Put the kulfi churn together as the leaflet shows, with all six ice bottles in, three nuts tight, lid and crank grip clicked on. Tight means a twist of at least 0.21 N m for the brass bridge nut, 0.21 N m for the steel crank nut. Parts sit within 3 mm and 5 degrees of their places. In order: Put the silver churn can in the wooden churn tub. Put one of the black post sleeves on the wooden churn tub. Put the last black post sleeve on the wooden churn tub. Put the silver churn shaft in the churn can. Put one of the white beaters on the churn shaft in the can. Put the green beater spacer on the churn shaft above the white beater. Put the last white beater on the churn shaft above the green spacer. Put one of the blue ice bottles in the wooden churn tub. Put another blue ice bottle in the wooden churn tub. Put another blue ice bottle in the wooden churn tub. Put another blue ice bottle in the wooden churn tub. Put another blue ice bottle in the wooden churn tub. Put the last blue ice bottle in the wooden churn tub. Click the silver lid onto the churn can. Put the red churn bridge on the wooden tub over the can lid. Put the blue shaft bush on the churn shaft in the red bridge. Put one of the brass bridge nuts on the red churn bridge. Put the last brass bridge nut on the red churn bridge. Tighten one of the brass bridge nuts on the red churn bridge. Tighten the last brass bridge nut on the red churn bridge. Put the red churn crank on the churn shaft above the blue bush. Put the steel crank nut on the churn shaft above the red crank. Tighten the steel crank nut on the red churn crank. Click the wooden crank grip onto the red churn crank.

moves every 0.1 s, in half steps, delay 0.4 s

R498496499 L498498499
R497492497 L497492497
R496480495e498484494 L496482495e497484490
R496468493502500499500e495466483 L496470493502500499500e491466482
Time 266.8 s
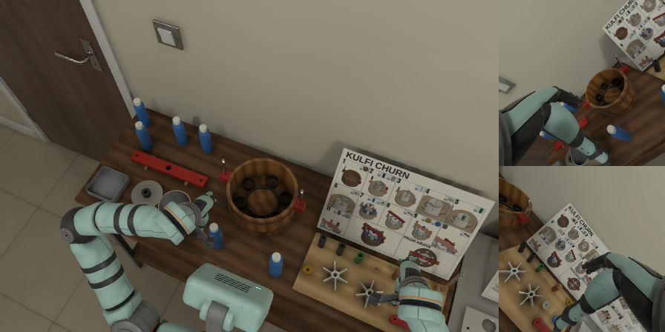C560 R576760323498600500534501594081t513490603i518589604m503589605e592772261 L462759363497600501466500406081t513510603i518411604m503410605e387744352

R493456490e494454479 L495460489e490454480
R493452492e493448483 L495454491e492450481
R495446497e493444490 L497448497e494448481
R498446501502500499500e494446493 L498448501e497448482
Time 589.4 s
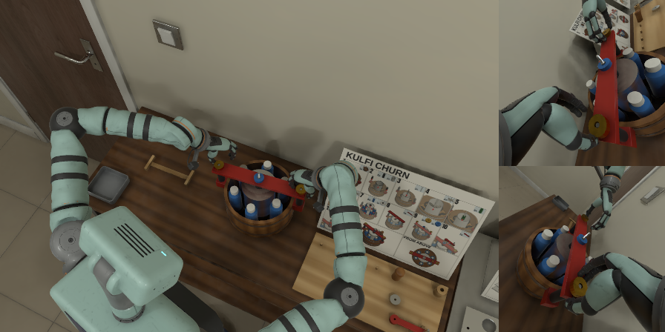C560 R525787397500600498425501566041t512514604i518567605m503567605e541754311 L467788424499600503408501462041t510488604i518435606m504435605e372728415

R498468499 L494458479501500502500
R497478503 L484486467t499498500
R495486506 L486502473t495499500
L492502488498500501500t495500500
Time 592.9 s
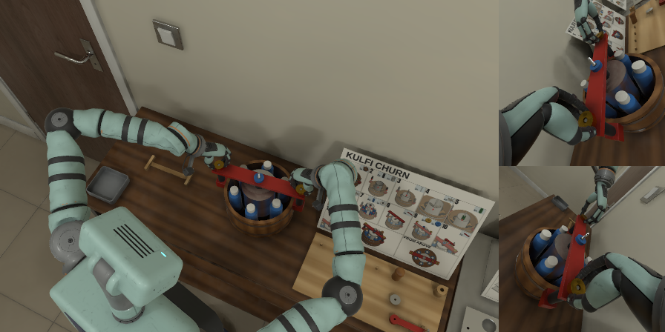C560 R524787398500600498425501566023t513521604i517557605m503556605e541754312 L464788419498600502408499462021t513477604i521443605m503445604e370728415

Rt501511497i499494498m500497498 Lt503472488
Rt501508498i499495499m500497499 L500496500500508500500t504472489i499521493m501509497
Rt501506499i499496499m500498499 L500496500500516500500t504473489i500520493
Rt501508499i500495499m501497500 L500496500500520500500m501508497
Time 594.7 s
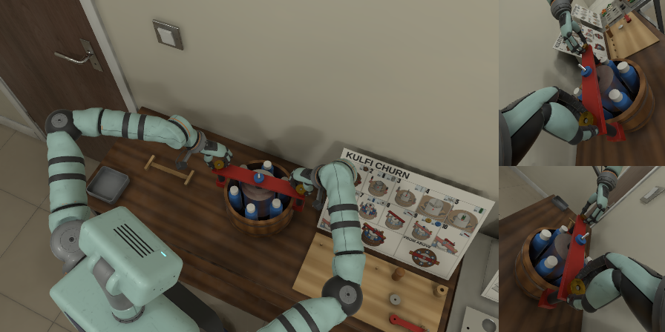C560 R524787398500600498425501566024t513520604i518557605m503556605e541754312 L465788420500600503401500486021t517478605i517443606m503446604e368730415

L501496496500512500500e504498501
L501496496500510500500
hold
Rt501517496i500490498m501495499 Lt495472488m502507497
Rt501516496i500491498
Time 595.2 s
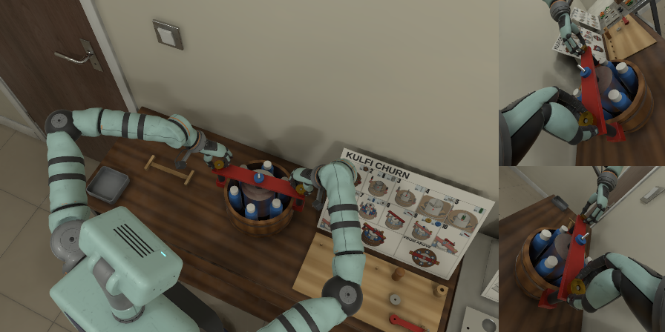C560 R524787398500600498425501566023t513520604i517556605m503555605e541754312 L465788419500600503401500489021t516478604i517443606m503446605e368731415

Rt501512497i500493498m501496499 L499496496502498499500t497479493i499516495m501505498
Rt500504499i499498499m500499499 L499496496502484499500t498492499i500505499m500502500
Rt500499500i499500500m499500500 L501496496500472500500t500501500i500499500m499500500
Rt500499500i499501500m499501500 L501496496500480500500i500499500m499499500
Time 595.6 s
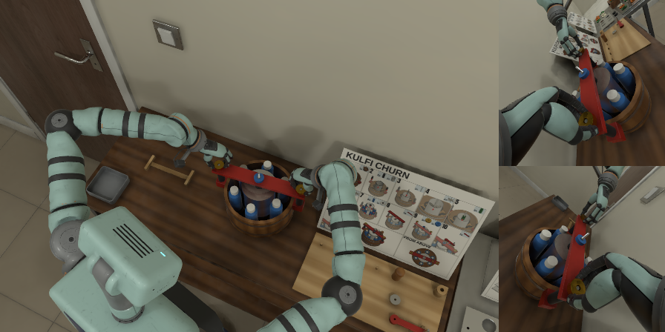C560 R524787398500600498425501566023t513520604i517556605m503555605e541754312 L465788419500600502400500492021t516478604i518443605m503445605e369730415

Rt500498500i500502500m500502500 Lt501501500i500498500m500498500
Rt500498500i500502500m500503500 L499498498501498502500t501501500i500497500m500498500
Rt500494500i500506500m500507500 Lt500505500i500495500m500494500
Rt500494500i500507500m500509500 L499496498500500500500t498508500i500492500m500491500
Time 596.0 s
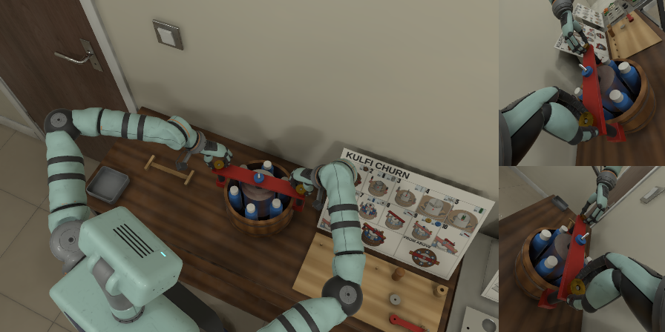C560 R524787398500600498425501566025t513519604i517557605m503556605e541754312 L465788419500600503402501481024t516480605i518442606m503445605e369729415

Lt497506500i500494500
Lm501495500
Rm501501500
R499488496
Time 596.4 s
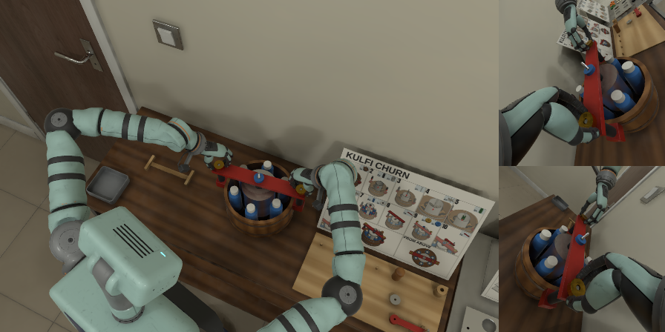C560 R524787398500600498425501566031t512516604i517560605m503560605e541754312 L465788419499600503403500477029t516482605i518439606m503441605e369728415

R499464496500502500500
R509448487500506500500
R532448466500516500500
R549454448502524499500
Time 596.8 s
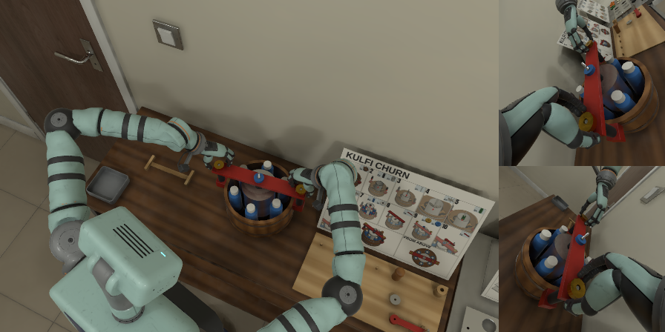C560 R524787398500600498425501566042t512512604i517566605m503567605e541754312 L465788419499600503403500477042t514488605i518433606m503433605e369728415

R559462439500526500500
R562464436500524500500
R564466435500524500500 Lt499500500
R563468438499524502500
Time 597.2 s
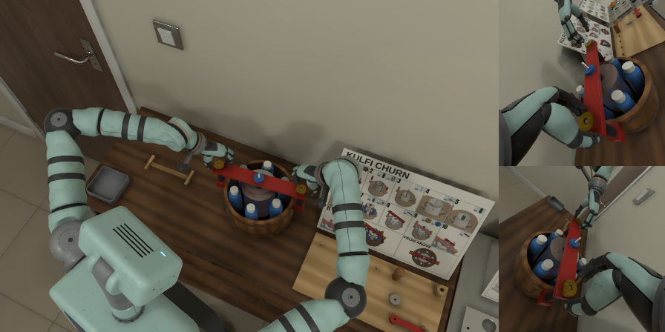C560 R528778395500600498430501571042t512512604i517566605m504567605e543749308 L465788420499600503403500477042t513488605i518433606m503433605e369728415

R556472442499522502500
R545476447500518500500
R532482459499514498500e504484463
R518488476498508499500
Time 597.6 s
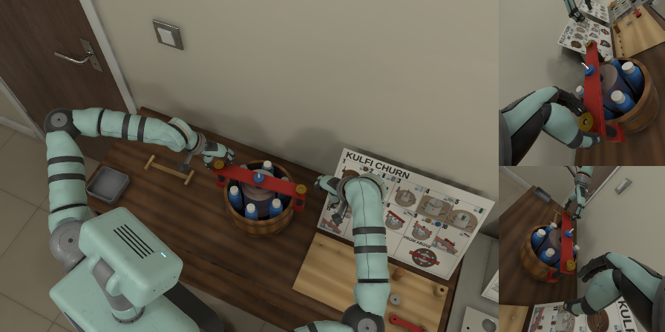C560 R542770382500600500445500583042t512512604i517566605m504567605e549745292 L465788419499600503403500477042t513488605i518433606m503433605e369728415

R507492489
R499496498500500500500
hold
hold
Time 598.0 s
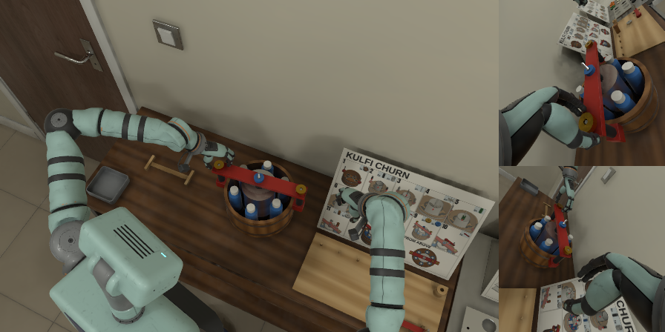C560 R552766370499600500457500590042t512512604i517566605m504567605e551742281 L465788419499600503403500477042t513488605i518433606m503433605e369728415

hold
hold
hold
hold
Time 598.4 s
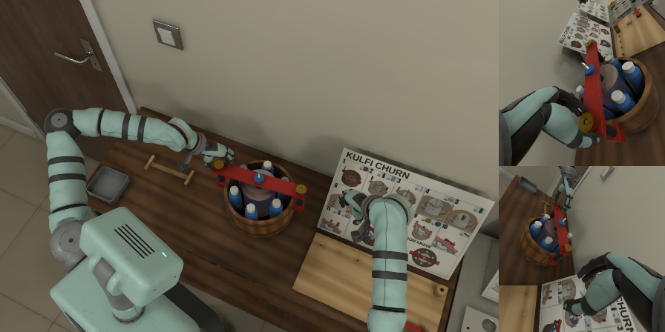C560 R553765369499600499458501591042t512512604i517566605m504567605e551741280 L465788419499600503403500477042t513488605i518433606m503433605e369729415

L500472500500498500500
L504448499500492500500
R498496499 L524454491500480500500
L549470481500470500500
L566482476500466500500
L571490473500464500500e589470492
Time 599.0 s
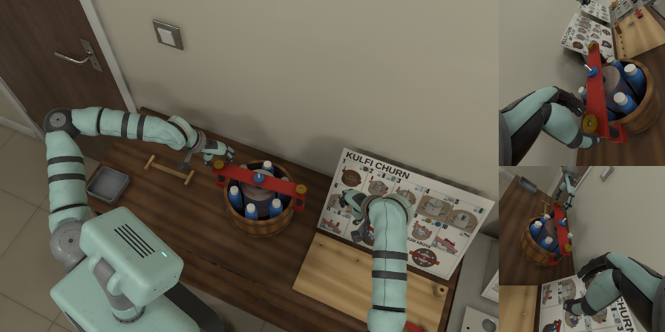C560 R553765370499600499458501591042t512512604i517566605m504567605e551741280 L465784420499600503403500476042t513488605i518433606m503433605e369728414

L569494471502464499500
L566496470502464499500
L566494470502464499500
L567490472501466498500
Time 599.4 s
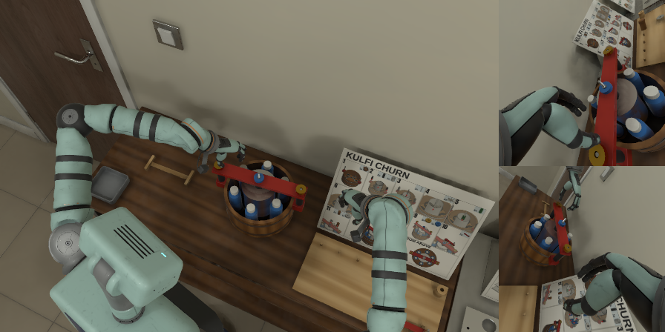C560 R553765370499600499458501591042t512512604i517566605m504567605e551741280 L479779415498600502413499451042t513488605i518433606m503433605e385720413

L569490471501464498500
L571494471500464500500
L573496470500464500500
L573496470501464498500
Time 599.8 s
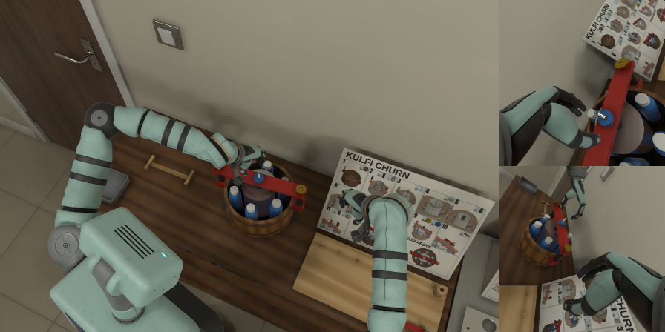C560 R553765369499600499458501591042t512512604i517566605m504567605e551741280 L492778410497600502427499432042t513488605i518433606m503433605e400716409

L573494472501464498500
L569496473502466499500
L558506477502468499500
L542518481501468498500
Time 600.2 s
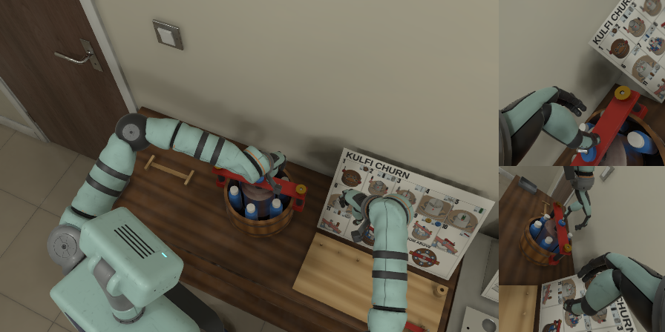C560 R554766369499600499458501591042t512512604i517566605m504567605e551741280 L508777404497600501448499414042t513488605i518433606m503433605e421714399

L521524487501474498500
L507522494499484498500
L498514499500492500500
hold
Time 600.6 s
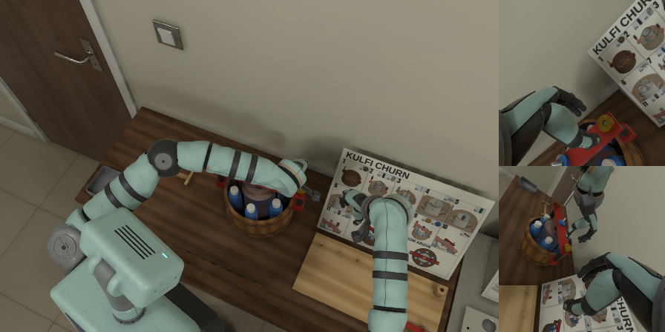C560 R554766369499600499458501591042t512512604i517566605m504567605e551741280 L523778398496600500473499404042t513488605i518433606m503433605e440719384

hold
hold
hold
hold
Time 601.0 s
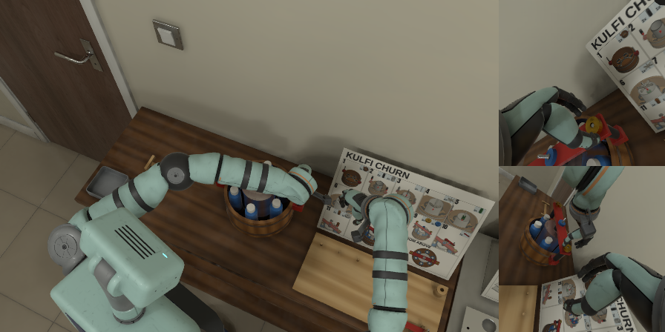C560 R553765370499600499458501591042t512512604i517566605m504567605e551741280 L525782397497600500484500401042t513488605i518433606m503433605e446724378

hold
L494496502
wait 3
L492510500
L490522501499500498500
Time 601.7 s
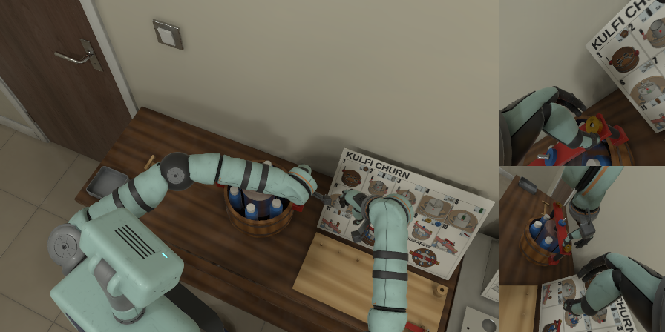C560 R554765369499600499458501591042t512512604i517566605m504567605e551741280 L525782398497600500483500401042t513488605i518433606m503433605e446724378

L492522502
L494518502
L496512499
hold
hold
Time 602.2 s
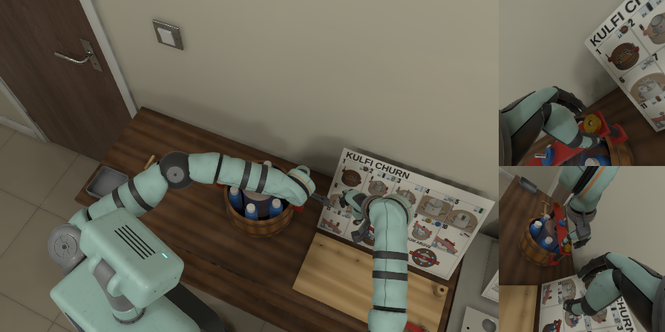C560 R553765369499600499458500591042t512512604i517566605m504567605e551741280 L524785398497600500483500401042t513488605i518433606m503433605e446725379

hold
L496494501t500494500i500506500m500506500
L496494501502500499500t500489500i500512500m500511500
Lt500488500i500513500m500512500
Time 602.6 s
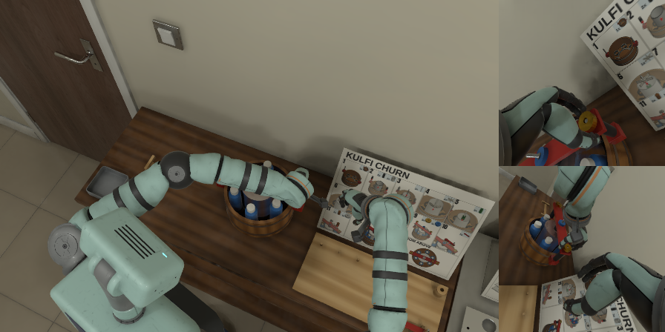C560 R553765369499600499458500591042t512512604i517566605m504567605e551741280 L524788398497600500483500401042t513488605i518433606m503433605e446726380

Lt500496499i500504499m500502499
Lt501486496i500508497m500502498
Lt503474490i499516494m500505497
Lt504467486i499521492m500509497
hold
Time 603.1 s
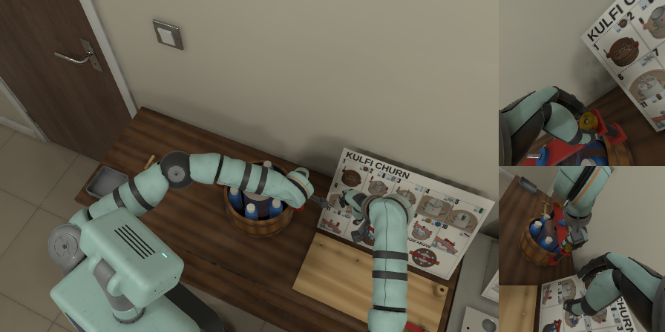C560 R553765369499600499458501591042t512512604i517566605m504567605e551741280 L524788398497600501483500401026t512481605i518442606m503442606e446726379

Lt505467486i499523491m501509497
Lt505468486
hold
Lm500508497
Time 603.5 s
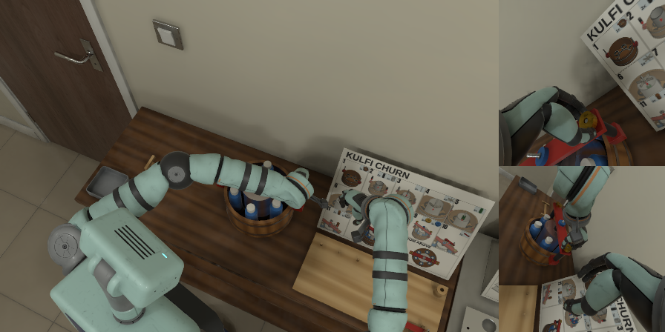C560 R553765369499600499458500591042t512512604i517566605m504567605e551741280 L524788398497600501483500401022t512478604i517443605m503445604e446726379

L496496501500500500500
L496496499500508500500
L494496500500518500500e491494513
L494496502500528500500
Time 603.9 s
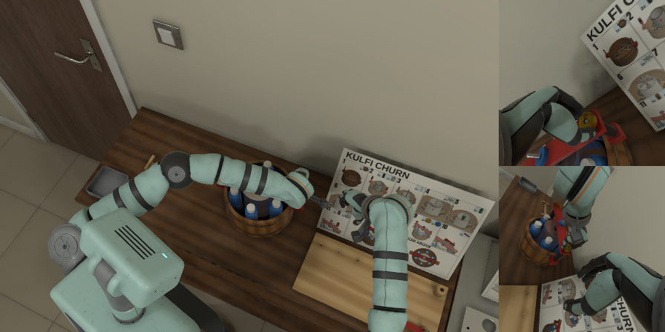C560 R554765369499600499458500591042t512512604i517566605m504567605e551741280 L524788398497600501483500401022t512479604i515443605m504445604e446726380

L494498502500534500500
L494498500500534500500t501467485
L496498499500530500500
L498498501500530500500t498468486i503524491
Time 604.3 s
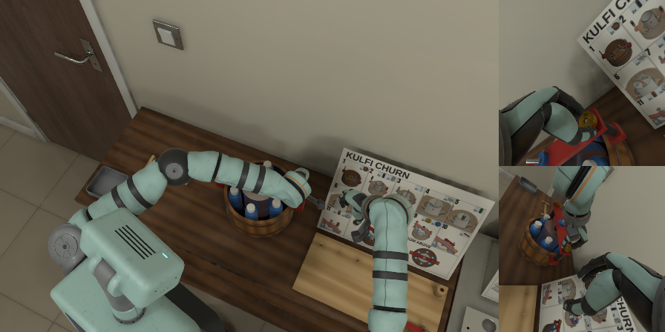C560 R554766369499600499458500591042t512512604i517566605m504567605e551741280 L524788398497600501474500404021t514478604i514443605m503446604e445725381

L498498501499530498500
L496498501499530498500
L498498499498530501500t498468486
L498498499498530501500t498469486i499523491
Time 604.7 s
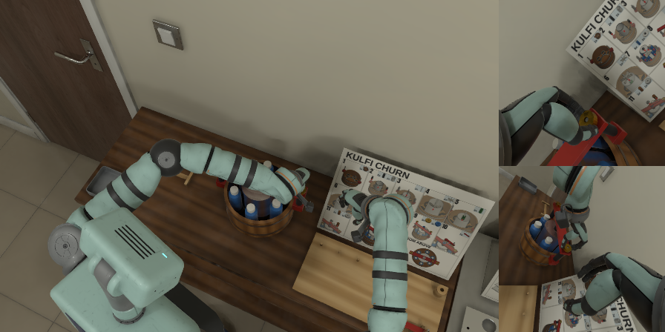C560 R553765369499600499458500591042t512512604i517566605m504567605e551741280 L524788398497600502451500413021t517478604i514443605m503447604e440724387

L498496499500528500500t498470487m501506498e484506517
L496496499500520500500
L498496499500514500500
L498496499500512500500t500471488i499522492
